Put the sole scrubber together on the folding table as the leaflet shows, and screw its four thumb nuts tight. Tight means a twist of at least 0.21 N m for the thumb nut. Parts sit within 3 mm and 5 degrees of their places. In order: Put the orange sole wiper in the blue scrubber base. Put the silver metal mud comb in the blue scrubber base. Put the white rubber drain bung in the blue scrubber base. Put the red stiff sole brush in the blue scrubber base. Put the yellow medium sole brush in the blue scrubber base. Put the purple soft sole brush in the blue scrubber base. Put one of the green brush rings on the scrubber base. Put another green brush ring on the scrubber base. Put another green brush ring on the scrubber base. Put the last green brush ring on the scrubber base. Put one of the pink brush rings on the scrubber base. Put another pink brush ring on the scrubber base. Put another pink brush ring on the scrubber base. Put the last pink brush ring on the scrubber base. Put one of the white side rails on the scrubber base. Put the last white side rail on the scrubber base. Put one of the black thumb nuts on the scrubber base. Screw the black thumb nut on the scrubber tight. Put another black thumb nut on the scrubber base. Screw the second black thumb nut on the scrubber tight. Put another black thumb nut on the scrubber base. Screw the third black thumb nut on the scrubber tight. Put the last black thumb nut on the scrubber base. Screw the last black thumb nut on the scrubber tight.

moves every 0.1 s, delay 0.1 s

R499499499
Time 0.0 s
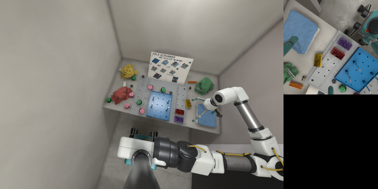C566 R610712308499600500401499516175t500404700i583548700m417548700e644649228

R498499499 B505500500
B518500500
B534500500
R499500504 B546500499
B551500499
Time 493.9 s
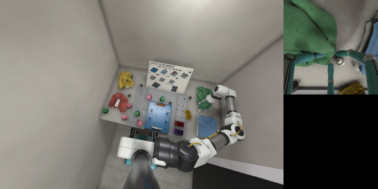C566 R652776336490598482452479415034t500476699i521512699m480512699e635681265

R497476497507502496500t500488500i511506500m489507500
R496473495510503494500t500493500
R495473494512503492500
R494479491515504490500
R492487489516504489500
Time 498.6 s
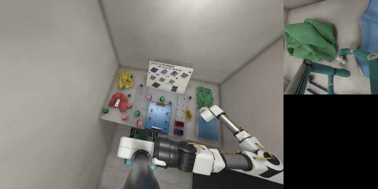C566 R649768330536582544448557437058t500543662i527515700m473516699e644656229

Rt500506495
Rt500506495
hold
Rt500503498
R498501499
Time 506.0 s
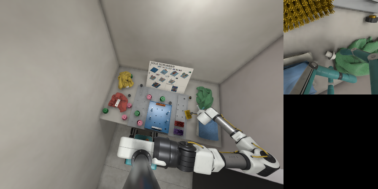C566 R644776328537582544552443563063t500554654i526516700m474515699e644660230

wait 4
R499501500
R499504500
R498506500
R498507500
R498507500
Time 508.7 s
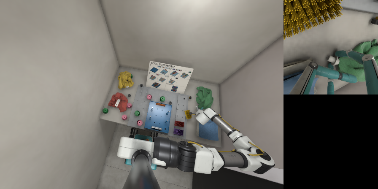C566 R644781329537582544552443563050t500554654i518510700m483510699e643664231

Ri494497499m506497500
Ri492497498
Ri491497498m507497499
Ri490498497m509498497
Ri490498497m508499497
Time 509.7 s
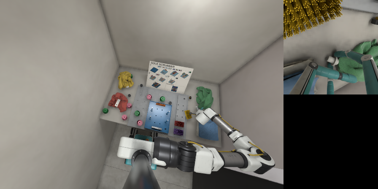C566 R643781329537582544552443563047t500554654i515508699m483509700e643664231

R499485499
R499485499
R498485499
R498485500
R498486500
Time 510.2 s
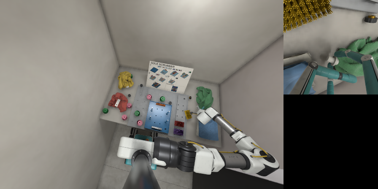C566 R643775329537582544552443563047t500554654i515508699m483509700e644659230

R499490500
hold
hold
hold
R497495500502502501500
R496491502504505503500
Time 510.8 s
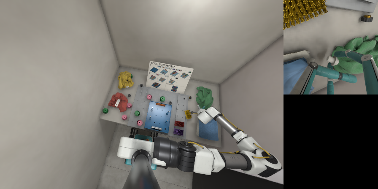C566 R643772329537582544552443563047t500554654i515508699m483509700e644658229

R494487504507508506500
R493484505509511508500
R492481506511513510500
R490479507512515511500
R488478509513516512500
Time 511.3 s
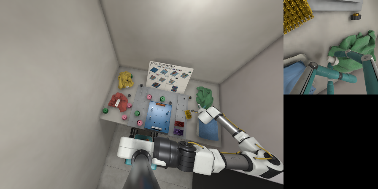C566 R641767331535580548565442549047t500554654i515508699m483509700e644654228

R488479509513516513500
R488482509513516513500
R488487509512515514500
R488491509512515515500
R489494509512514516500
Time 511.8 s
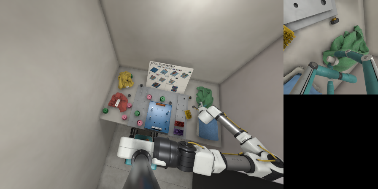C566 R638760335533577554582448525047t500554654i515508699m483509700e644652227

R489495508512514516500
R489496508512514516500
R489497508512514516500
R490498509512514516500
R490498509512514516500
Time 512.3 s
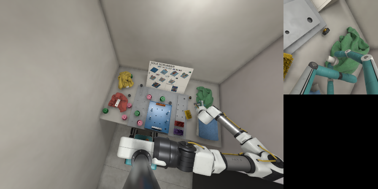C566 R633758340527574561595468498047t500554654i515508699m483509700e644652227

R489497509511514516500
R489497509511513516500
R489496509511513516500
R489497508511513517500
R489498508511513518500
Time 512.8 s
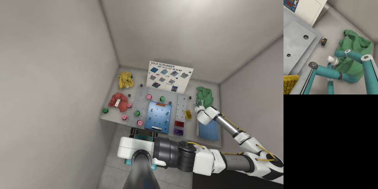C566 R630757344523570568597492476047t500554654i515508699m483509700e644654228

R489499509510513519500
R489501509508512519500
R489502509507511520500
R489503508507510520500
R490503508507510521500
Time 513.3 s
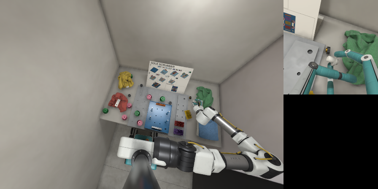C566 R626757348517566573589521460047t500554654i515508699m483509700e644656229

R490503508507510520500
R491502507506508517500
R492501505504506512500
R495500503503504509500
R495500503502503507500e499507496
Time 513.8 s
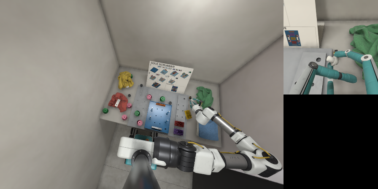C566 R622758352510563577576544453047t500554654i515508699m483509700e644658229

R495500502503503507500
R495499502503504507500e498511492
R493496504504506511500e497513489
R491499505505508516500e495522487
R491505506506510519500
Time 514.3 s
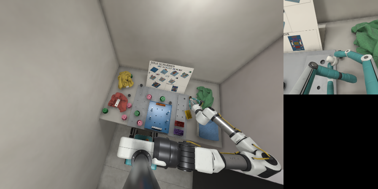C566 R620758353507561579568555452047t500554654i515508699m483509700e643663227

R492504508507510520500e492533483
R491503509507510521500e490535483
R490504509506509522500e489537484
R490505508505509522500
R492506509504509522500e491528493
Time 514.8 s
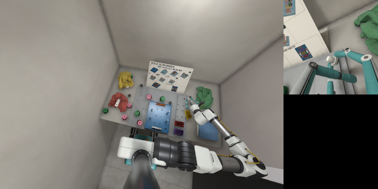C566 R617761357501556583542575449047t500554654i515508699m483509700e639678221

R493506509503508521500e493522498
R493505509503507519500
R494504507502505516500
R495503506502504514500
R496502504501503511500
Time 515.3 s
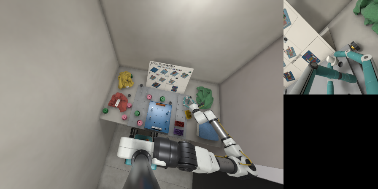C566 R614763360495552585515585449047t500554654i515508699m483509700e637684221

R496501503501503508500
R497500501
R498500500500501503500
R498499499500500501500
hold
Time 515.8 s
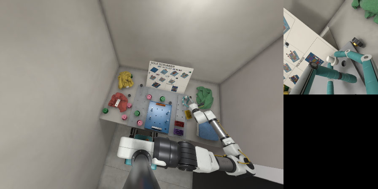C566 R613764362493550586505586450047t500554654i515508699m483509700e637685222

hold
hold
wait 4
Rt500493508i500502500m503500499
Rm505500499
Rt500493508i500503500m507500498
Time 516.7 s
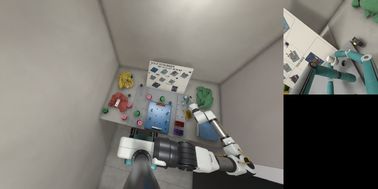C566 R613764362492551586505586450045t500548660i517509700m483509700e637685222

Rt500492508i498502500m508500498
Rt500492508i495501500m508499498
Rt500492507i492498499
Rt500495506i490497498m505498499
hold
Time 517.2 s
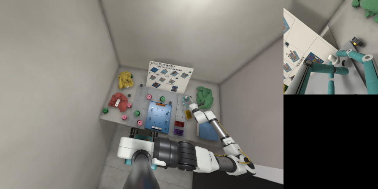C566 R613764362492551586505586450038t500538670i518511701m486509699e637685222

hold
hold
R497502499
R497505499
R497507500
R497507501
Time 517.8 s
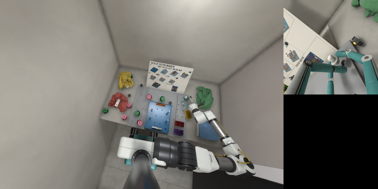C566 R613765362492551586505586450036t500536674i517511701m485508700e637686222

R497507501
R497508500
R497508500
R497507500
hold
